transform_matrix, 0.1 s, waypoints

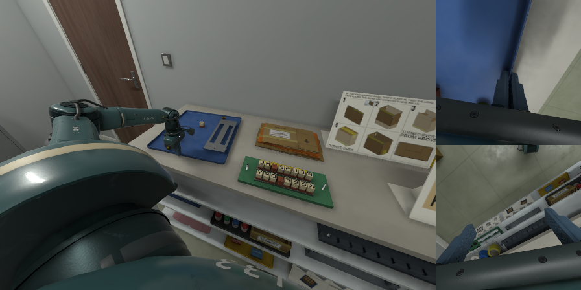R 306 -329 1148, 0 0 -100, 0 100 0, 110. L 357 598 880, 0 0 -100, -89 -45 -1, 3. Base. Head 44 38. Camera 92 60 1369, 57 55 -61, 70 -72 0
right matrix: -1.000 0.001 0.000 0.306 0.001 1.000 0.000 -0.329 0.000 0.000 -1.000 1.148; gripper: 0.110
left matrix: 0.454 -0.891 0.004 0.357 -0.891 -0.454 0.003 0.598 -0.001 -0.005 -1.000 0.880; gripper: 0.003
base: 0.000 0.000 0.000
head: 0.769 0.662

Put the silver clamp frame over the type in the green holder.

left matrix: 0.455 -0.890 0.003 0.328 -0.890 -0.455 -0.006 0.587 0.007 0.000 -1.000 0.879; gripper: 0.000
head: 0.766 0.662
